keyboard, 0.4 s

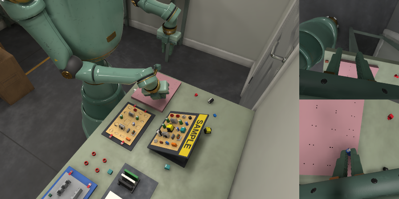R 70 734 600, 38 88 29, 93 -34 -16, 9. L 102 678 863, 0 100 0, 86 0 -51, 30. Base. Camera 1585, 1 79 62, 100 -1 0

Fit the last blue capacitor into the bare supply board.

R> a8 r1 w6 i12 e9 x3
